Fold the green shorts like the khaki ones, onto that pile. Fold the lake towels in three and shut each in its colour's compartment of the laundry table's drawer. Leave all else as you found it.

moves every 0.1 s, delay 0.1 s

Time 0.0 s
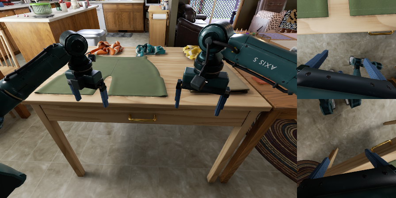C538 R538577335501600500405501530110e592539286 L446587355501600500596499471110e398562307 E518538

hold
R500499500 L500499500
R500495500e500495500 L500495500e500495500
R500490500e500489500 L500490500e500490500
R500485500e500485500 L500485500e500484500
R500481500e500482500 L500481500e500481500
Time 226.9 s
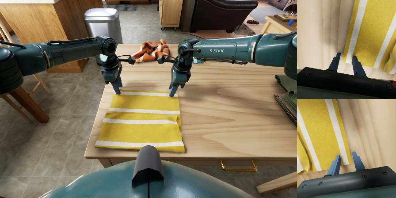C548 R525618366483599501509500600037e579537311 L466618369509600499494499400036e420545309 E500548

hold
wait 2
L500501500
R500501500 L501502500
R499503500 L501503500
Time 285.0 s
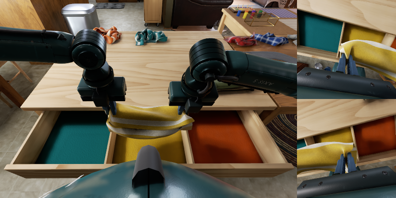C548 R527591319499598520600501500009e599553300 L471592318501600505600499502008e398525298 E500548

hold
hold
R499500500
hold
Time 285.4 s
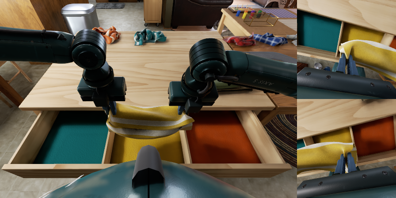C548 R527591319499598520600500500009e600553300 L471592318501600505600499502008e399525298 E500548

hold
R500503500 L500503500
R500506500 L500506500
R500510500 L500510500
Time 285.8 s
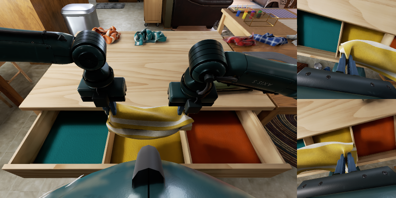C548 R527593319499598520600500500009e600554300 L471594318501600505600499502008e399525298 E500548

R500513500 L500513500
R500516500 L500516500
R500518500 L500517500
R499518500 L500518501
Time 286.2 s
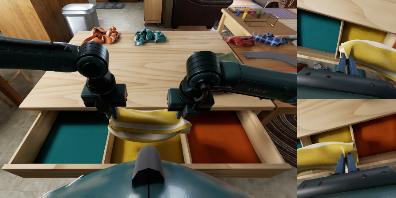C548 R527598319500598520600500500009e600556299 L471599318501600504600499502008e399528298 E500548

R499518500 L500519501
R499518500 L500519500
R500518501 L501518500
R500519500 L500519500
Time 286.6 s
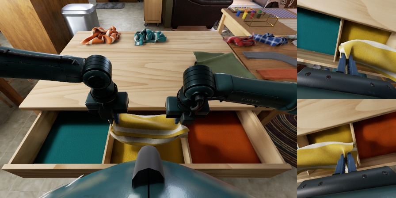C548 R526606319500598520600500500009e601560298 L471607318501600504600499502008e400532300 E500548

R500519500 L499519501
R500519500 L499518501e503507502
R500519500 L500518500e502505502
R500519500 L501518500
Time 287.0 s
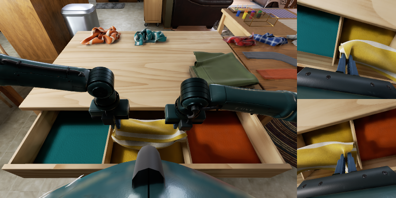C548 R526615319500598520600500500009e601564296 L471615318501600504600499502008e401536300 E500548

R499519500 L500518500
R499518500 L500519500
R500518500 L500518500
R500517500 L500516500
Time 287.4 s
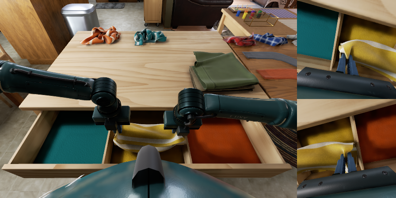C548 R526623319500598520600500500009e600567295 L471624318501600504600499502008e403540301 E500548

R500514500 L500514500
R500510500 L500511500
R500507500 L500508500
R500503500
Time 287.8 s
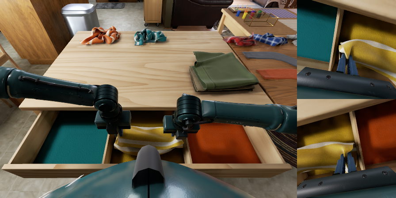C548 R526628319500598520600500500009e600570294 L471629319501600504600499502008e404544302 E500548

R500501500 L500501500
hold
L500500500499500500500
hold
hold
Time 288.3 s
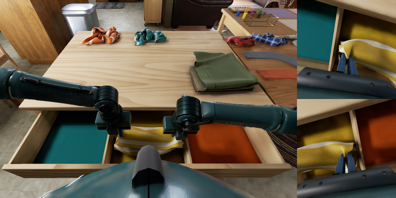C548 R526629319499598520600501500009e600570293 L471630318501600504600499502008e404544302 E500548

hold
R500502500 L500502500
R500505500 L500505500
R500509500 L499509500
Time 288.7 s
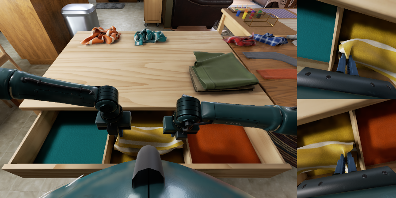C548 R526630319499598520600501500009e600570293 L471630318501600504600499502008e404545302 E500548

R500512500 L499512500
R499515500 L499515500
R499517500 L499517500501500500500e503506501
R500518500501499500500 L499517500
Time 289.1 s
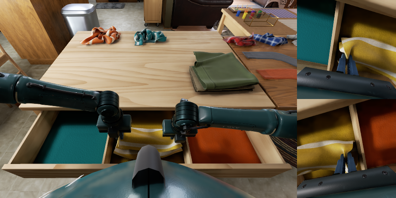C548 R526635319499598520600500500009e599573293 L471636318501600504600499502008e405548302 E500548

R499518500 L500517500
R499517500 L500518500
R499516500e497504500 L499517500
R499515500 L499516500
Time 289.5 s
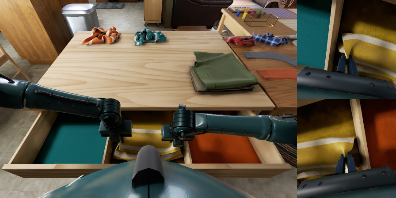C548 R526643319499598521600500501009e598576291 L471644319501600504600499502008e406551302 E500548

R499512501 L500513500
R500510500 L500510500
R500507500 L500507500
R500504500 L500504500
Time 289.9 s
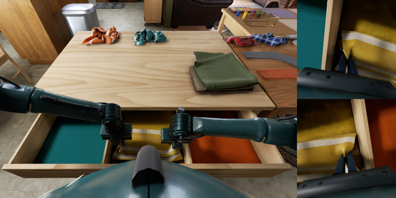C548 R525648319499598521600500501009e597577291 L470649318501600504600499502007e407555302 E500548

hold
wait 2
R500500500500500500526 L500500500500500500527
hold
hold
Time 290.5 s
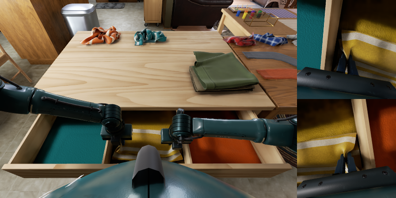C548 R525649319499598521600501501018e597578291 L471649318501600504600499502012e408555302 E500548

hold
hold
hold
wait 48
R500496500 L499496500
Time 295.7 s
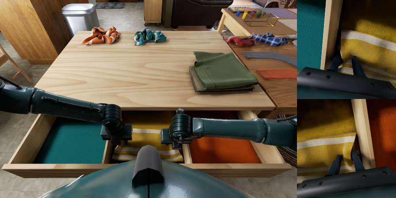C548 R525649319499598521600501501035e597578291 L470649318501600504600499502035e408555302 E500548

R501492500 L498491500
R502486501 L498486500
R502482500499501500500 L498482500
R501477501 L498477501e494483500
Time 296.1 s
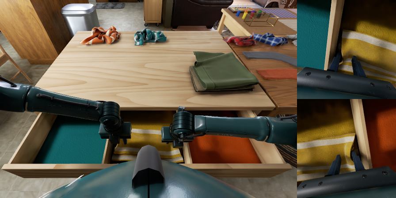C548 R526644319499598521600501501035e598576291 L470645318501600504600499502034e406554302 E500548

R500474501500500500500 L499474500
R500473500 L500473500
R500473500 L500474500
R501473500 L499474500
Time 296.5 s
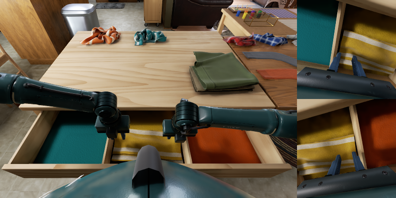C548 R526632320499598521600501501035e600571293 L469633319501600505600499502034e403545301 E500548

R502474499 L499474500
R503474499e505486504 L497474499
R504474499 L495474499
R507474499e503492501 L493475498e490483493
